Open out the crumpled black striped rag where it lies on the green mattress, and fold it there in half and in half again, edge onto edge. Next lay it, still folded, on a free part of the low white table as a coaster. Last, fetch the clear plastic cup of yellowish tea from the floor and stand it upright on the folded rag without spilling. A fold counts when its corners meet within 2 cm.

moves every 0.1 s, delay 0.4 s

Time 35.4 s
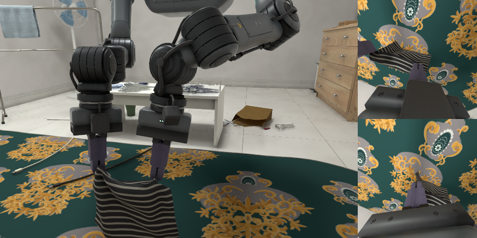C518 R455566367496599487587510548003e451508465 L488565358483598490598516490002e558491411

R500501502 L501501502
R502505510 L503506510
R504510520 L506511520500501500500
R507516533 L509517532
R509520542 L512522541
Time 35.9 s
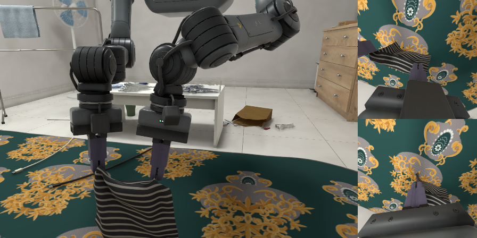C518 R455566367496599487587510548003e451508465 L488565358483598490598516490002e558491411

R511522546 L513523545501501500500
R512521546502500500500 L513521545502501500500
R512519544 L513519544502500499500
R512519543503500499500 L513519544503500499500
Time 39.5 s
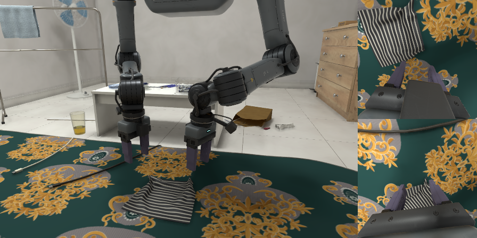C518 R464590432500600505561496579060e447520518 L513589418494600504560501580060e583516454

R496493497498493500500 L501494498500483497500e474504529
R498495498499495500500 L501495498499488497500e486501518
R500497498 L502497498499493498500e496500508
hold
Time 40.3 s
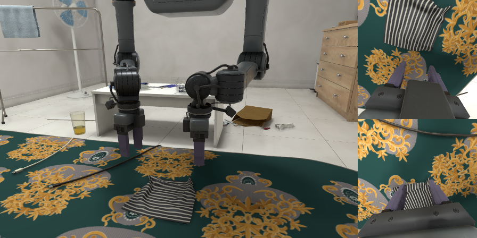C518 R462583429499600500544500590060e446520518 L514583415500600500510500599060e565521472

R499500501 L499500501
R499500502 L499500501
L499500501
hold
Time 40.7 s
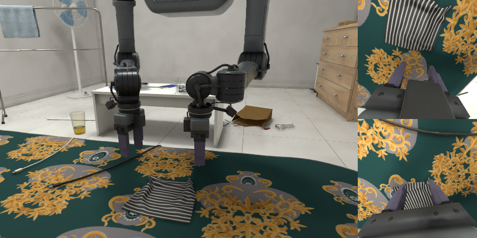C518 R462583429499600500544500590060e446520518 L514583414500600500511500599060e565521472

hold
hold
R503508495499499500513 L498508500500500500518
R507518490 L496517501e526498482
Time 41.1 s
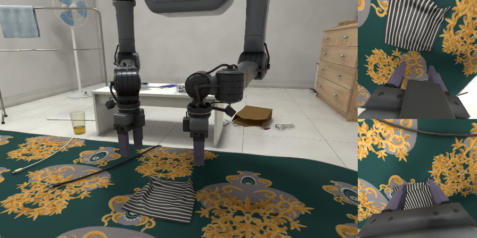C518 R461583430500600500544500590060e446520519 L513583415500600500511500599060e565521472

R511526485500498499500 L496526500500499500500e530496476
R514531481500497499500 L495532500
R512532482e508501476 L496534500500499501500
R509530485500498500500 L495531501500499501500
R506526491 L496526502
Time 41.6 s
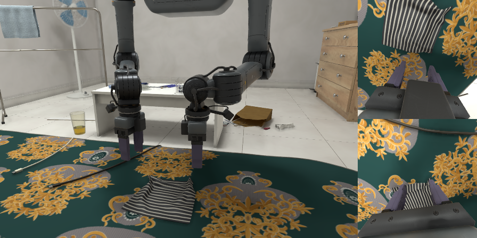C518 R462587428499600499543501590060e446520516 L512587415500600500511500599063e571520468

R503522496 L497523502
R501519499 L498520501
R501516499 L500517500500499500500
R501509499 L501510500
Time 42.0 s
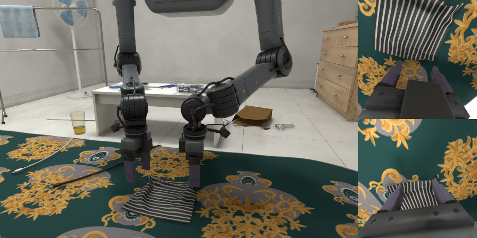C518 R468601420500600500540500592073e449521506 L510601415500600500509500600078e579518457

R501503500
hold
hold
hold
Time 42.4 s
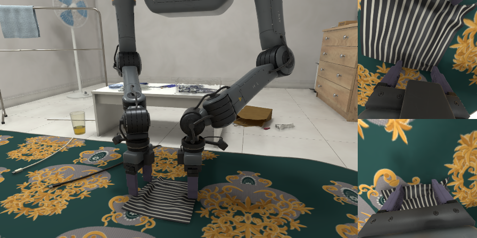C518 R469610419500600500539500592073e450520501 L509610416500600500508500600078e578517453

hold
R500500499
R501500499 L501500500
hold
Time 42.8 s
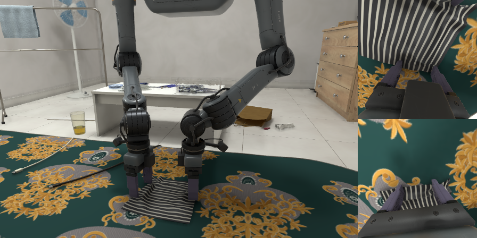C518 R469611419500600500539500592073e450520500 L509611416500600500508500600078e578517453

hold
hold
R500501500 L501501500
R500502500
R500503500 L501501499
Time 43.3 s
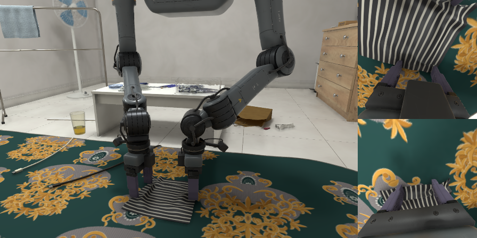C518 R469611419500600500539500592073e450520500 L510611416500600500508500600078e578517453

R500504500
R499503500499498500500 L502501499500503500500
R498503501499495501500 L505501499500506500500
R496503502500494501500 L508501499499509500500
R494503504500493501500 L508501499499510500500
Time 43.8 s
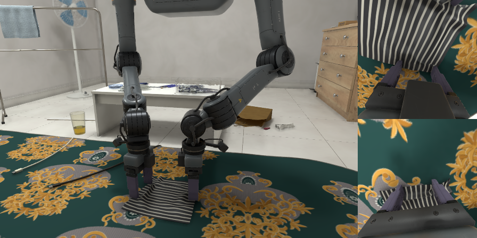C518 R469611419501600500539500592073e451520500 L510611415500600500508500600078e578517453

R493502504499493501500 L507501500500510500500
R492502505500493501500 L507501500500510499500
R494502504500495501500 L504501500500507500500
L502501500500503500500
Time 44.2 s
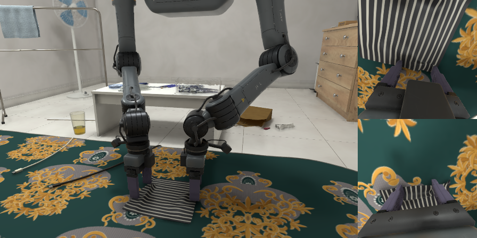C518 R469611418501600500533499595073e450520500 L512611415499600500518500598078e579517451

R498502502500499500500
hold
hold
R500492505500501501500 L498491501
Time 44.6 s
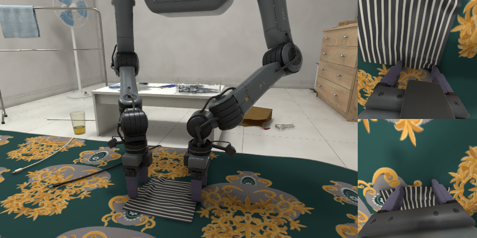C518 R467611419500600499525500597073e448520501 L514611414499600500529500596078e582515449

R504484508501503501500 L497482501500498500500
R512489515501506501500 L493487502500496500500
R517499520500509501500 L491499501500495500500
R513509516500507500500 L493509500500496500500
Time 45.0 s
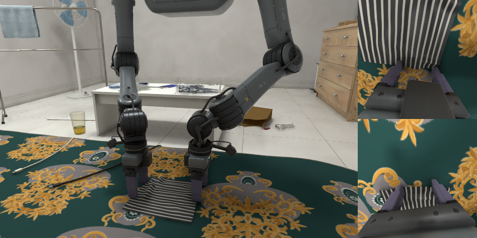C518 R467611420501600499525500597073e448520501 L515611414500600500529500596078e582515449

R505514507500503500500 L497514500
R501510500500501500500 L499510499
hold
R500500499500500500497
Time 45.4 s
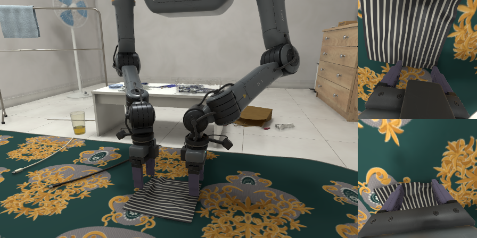C518 R472608427499600500534500594073e448521507 L511607415500600500524500597078e581516451

R500500500500500500496 L500500500
R500500500500500500509
hold
hold
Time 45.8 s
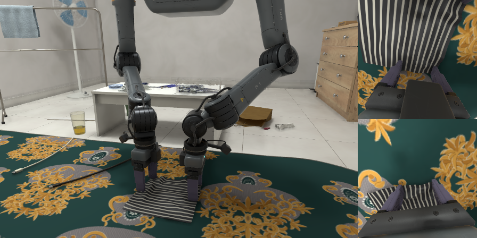C518 R472611427499600500536500593073e449521507 L511611415500600500523500597078e579516450

hold
hold
hold
hold
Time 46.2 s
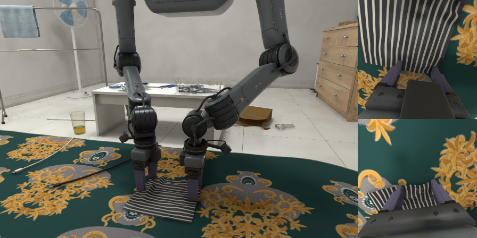C518 R472611427499600500536500593069e449521507 L511611415500600500523500597078e579516450

R500501500
R500503500 L500501500
R500504501 L500502500
R500505501
L500501500
R500504501
R500504501500499500504 L501502500500500500503
R499504502500498500500 L502502500500501500500
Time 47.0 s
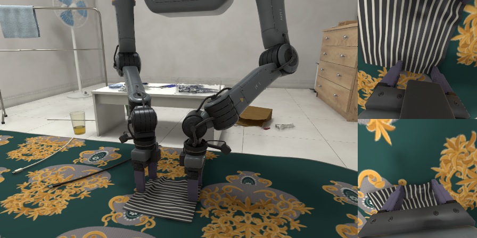C518 R472611427500600500535500593072e449521507 L511611415500600500523500597078e579516449

R498503503500498500505 L504502500500503500500
R497503505500497500500 L505502501
R497504506500497501500 L505502501500503499500
R496504506501497501500 L505502502500503499500
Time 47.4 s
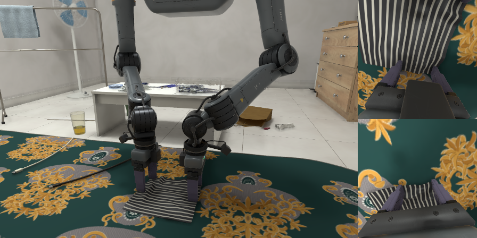C518 R472611427500600500535500594072e449521507 L511611415500600500523500597078e579516449

R496504506501497501500 L504502502500502500500
hold
R498504505
hold
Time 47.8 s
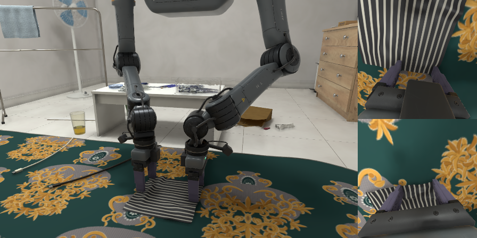C518 R472611427500600500531500595077e448521508 L512611414500600500528500596081e580516449

hold
R497494500500500500490 L501491498500500499490
R496485494500500500490 L499483493500500499490
R495487479500500500479 L494487481500501500475
R493497468 L491498470
R494508472 L493508473
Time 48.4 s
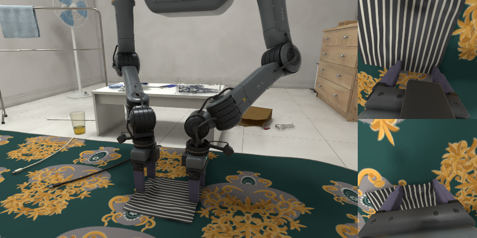C518 R472611428500600500529500596077e447521508 L513611414500600500529500596081e581516449

R497513484 L496513485499501500500
R500511499 L500511499
hold
hold
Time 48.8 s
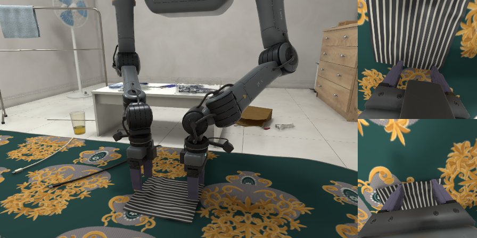C518 R469607421500600500530500596064e448521502 L511607408500600500529500596067e577515445

hold
hold
hold
L500500499
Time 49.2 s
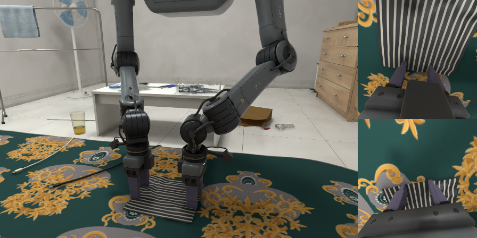C518 R469611417500600500530500596056e449520498 L510611404500600500530500595056e574514443

L499500499
hold
hold
hold
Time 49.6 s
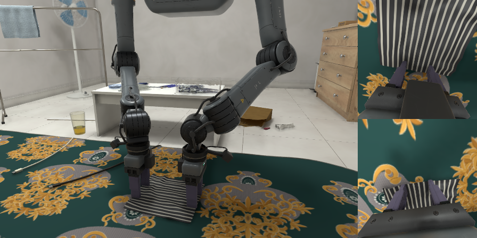C518 R469611417500600500530500596056e449520498 L510611404500600499530500595056e574514443

R500499501
R500498501
R502499501
R503500501
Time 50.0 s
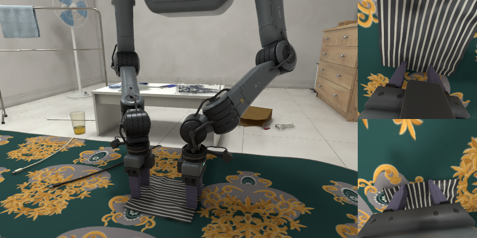C518 R469611417500600500530500596056e449520498 L510611403500600499530500595056e574514442

R502501501
R500502500
hold
hold
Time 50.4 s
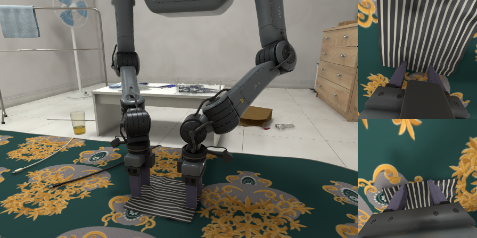C518 R469611418500600500530500596056e449520498 L510611404500600499530500595056e574514442

hold
R500501500
R500502500 L500501500
R500503500 L500502500
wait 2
L500501500
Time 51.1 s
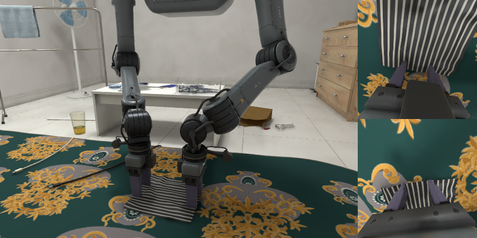C518 R469611418500600500530500596056e449520498 L510611404500600499530500595056e574514442

R500503501500500500490 L500502500500500500490
R500504501500500500490 L500502500500500500490
R500503502500500500490 L501502501500500500490
L501501502
R500503503500500500490
R500503503500500500490 L501502502500500500490
R501504504501500500490 L501502503500500500490
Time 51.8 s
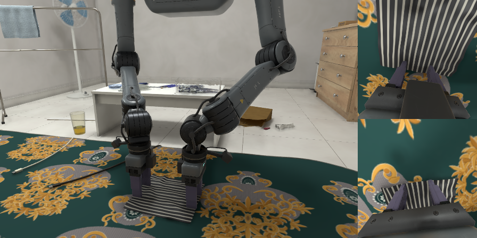C518 R469611418500600500530500596055e449520498 L510611404500600500530500595056e574514442

L501502503500500500490
R501504505 L501502504
R501504506500500500490 L502502504500500500490
R501503506500500500490 L502503504500500500490
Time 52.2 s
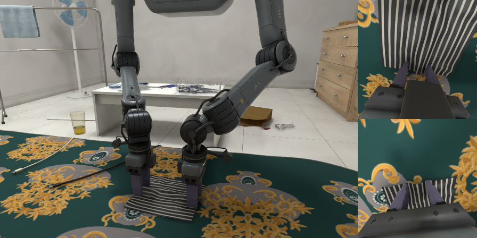C518 R470611418500600500529500596046e449520499 L510611404500600500530500595046e574514442

R500504505501500500490 L502502505501500500490
R500504505501500500490 L502502505501500500490
R500503504500500500491 L501502502500500500490
R500503504500500500492 L501502502500500500490
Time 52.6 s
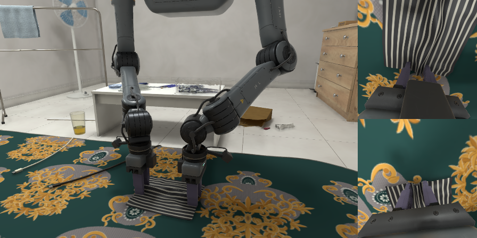C518 R470611418500600500529500596027e449520499 L510611404500600499530500595036e574514443

R500503503501500500497 L501502503500500500492
L501502502500500499492
L501502502500500499497
hold
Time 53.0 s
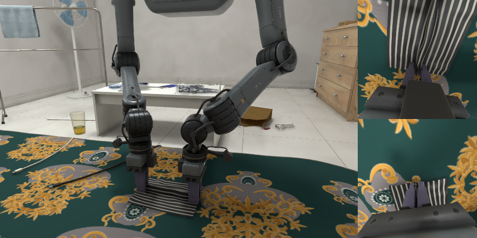C518 R470611419500600500529500596007e449520500 L510611405500600500530500595017e575514443

hold
R498496498496501502500 L499495497496500502500
R497488493492501503500 L497487492492501503500
R496480488488501504500 L496480488488501504500
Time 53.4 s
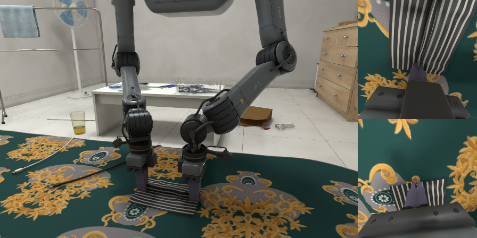C518 R470611419500600500529500596003e449520499 L510611405501600500530500595003e575514443

R495475483485501505500 L494476484485501505500
R495474482484501505500 L493474482484501505500
R495474481483501505500 L492473482484501506500
R495473481483501505500 L493473482484501506500
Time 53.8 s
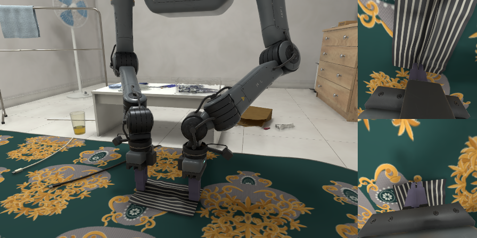C518 R469609418497600494530506595003e446520501 L509608403498600494531506595003e578514443

R496475484484501505500 L494475485484501506500
R499485494484501506500 L496484495483501506500
R503497507484501506500e483495494 L501497507484501505500
R507508523486500505500e494498502 L509509522486500505500
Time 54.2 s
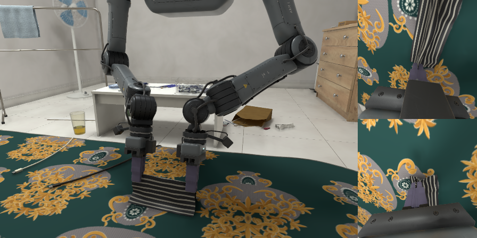C518 R467597410490595471530531590003e434519504 L506597396490595471530531590003e589510440

R511516535489500504500 L513515534489500504500
R514519540493500502500 L515518540493500502500
R515519540497500501500 L514519540496500501500
R513520538 L513520539
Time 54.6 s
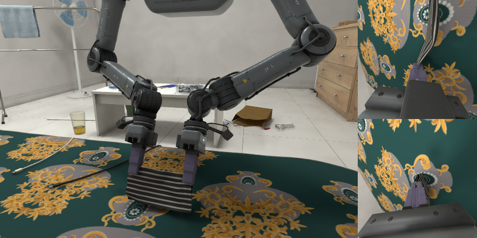C518 R467590407482584449528554579003e424517500 L505590393482584449528554579003e595504432

R512521536499500501500 L513520535
R511519532 L511519532
R511516529 L510517528
R509512524 L508512524
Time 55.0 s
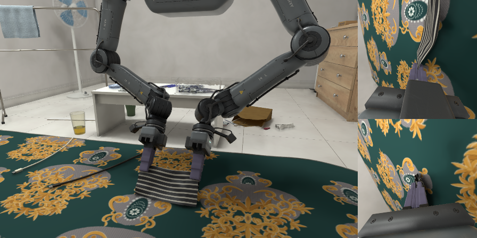C518 R472598424479577440526564573003e426518505 L511598410479577440526563573003e593505433

R506508517500500500515 L506507518500500500515e496505507
R503503509 L503503509
L501500501
R500499499
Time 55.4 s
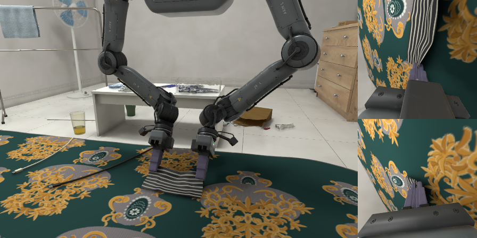C518 R477606438478576439525565572003e432519512 L516606424479577440526564572003e591510440

R501498501 L500498501
R503491508 L503491508
R505484514501499500540e493498503 L506484514501499500526
R505481514505495501540 L512481512504494502500
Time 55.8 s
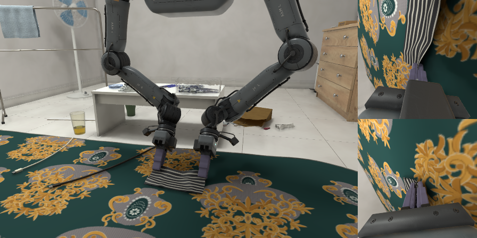C518 R479608443478576439525565572014e434519514 L518607429479577440526564572003e590511442

R504479508510489503528 L518480505509488503500
R502479502515483505500 L525480496515482504500
R501480497518479506500 L528480489519478506500
R501483495518478505500 L527482488518479506500
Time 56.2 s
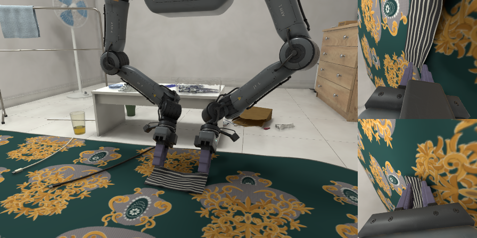C518 R480604446479577440525564573032e433519515 L519603432479577440526563573032e592510442

R502487496516480504500 L524485490515482505500
R503490497514479504500 L522488492514482504500
R506495493513475504500 L521492490512481504500
R508501486512472504500 L522495487511481503500
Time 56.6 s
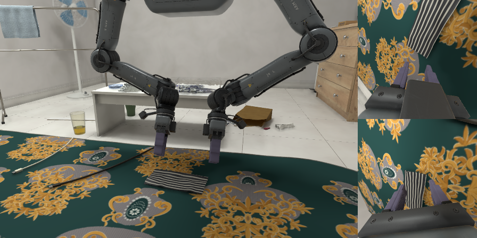C518 R481595449486587453502548588060e423516513 L529595432487588454501547588044e608502442

R510503482511470503500 L522497484510481503500
R511503481511469502500 L523497482510481503500e503501512
R511504482511470502500 L521498483510481503500
R510504483510470502500 L520498484509481502500
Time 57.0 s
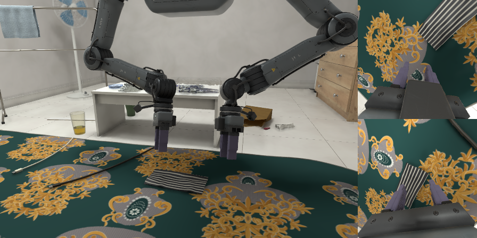C518 R483590446493595470468526591060e418515512 L539589427492595469472527592044e623494450

R509503484510471502500 L519498486509482502500
R508502486509474501500 L516498487508484502500
R507502488507480501500 L513499490507487502500
R505501492504487501500 L508499493505491501500
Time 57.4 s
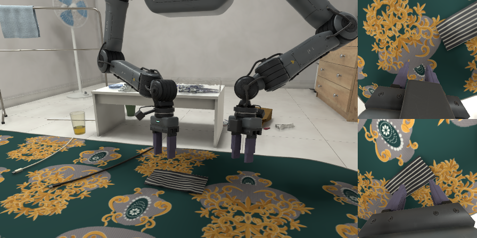C518 R487592438499599485429510570060e431519514 L548588420494598482446512583044e625494456

R501500497502494501500
R499500501
hold
L500500500
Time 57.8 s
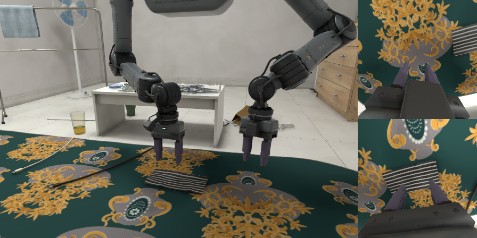C518 R491593432500600498408501538060e444520507 L556587415494600492427501568044e624495456

hold
hold
R501500498 L502500499
hold
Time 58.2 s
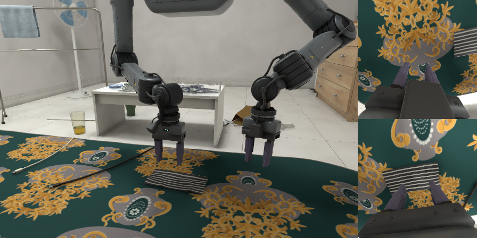C518 R491593431499600500406499533060e445520505 L556587414494600494425500566044e624496455

hold
hold
hold
R505507500500500500496
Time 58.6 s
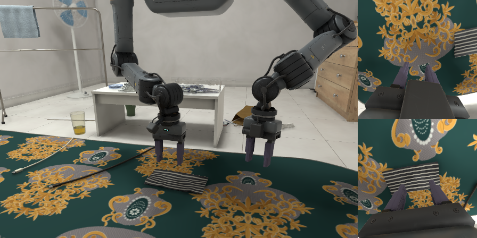C518 R491593430499600500406499533060e445520505 L557587414495600494425500566044e624495455

R509515501
R512520501500500499500 L501500500
R512522502
R509522502e504499493
R505520501e504499494
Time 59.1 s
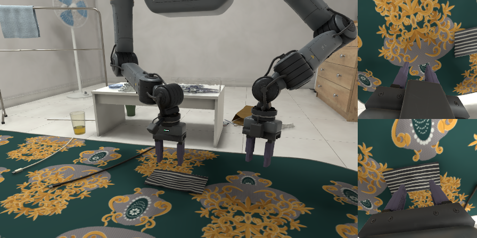C518 R492595431499600500406499533060e446520504 L557587414494600494425500566044e624495455

R502518501e502500494
R500515500e501500495
R499508499
hold
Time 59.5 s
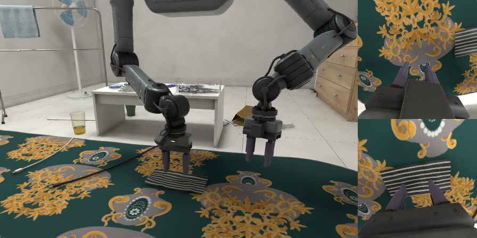C518 R497604431500600500406500533056e447520500 L557587414495600494425500566044e624495455

R500500500
hold
hold
hold
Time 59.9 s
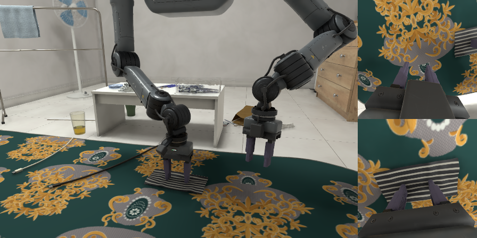C518 R497610431500600500406500533056e448520498 L557587414494600494425500566044e624495455

R499500501
R499500502
hold
hold
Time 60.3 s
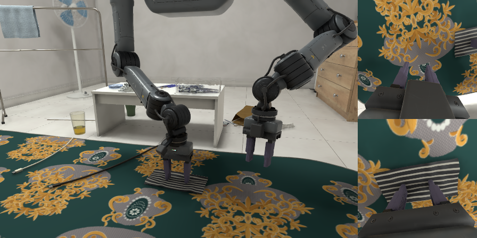C518 R497610431500600500406500533056e448520498 L557587414495600494425500566044e624495455

hold
hold
R500501499
R500502499
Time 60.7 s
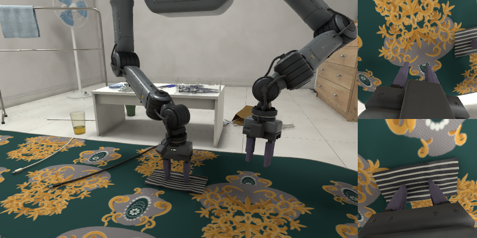C518 R497610432500600500406500533056e447520498 L557587414494600494425500566044e624495455

R500503500
R500504501
R500505500
hold
R500504501500500500490
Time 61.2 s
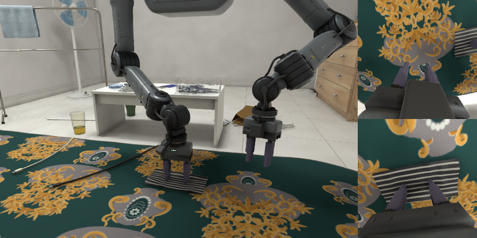C518 R497611432500600500406500533056e447520498 L557587414495600494425500566044e624495455

R500503501
R501503502500500500490
hold
R500503503500500500490
R500503504500500500490
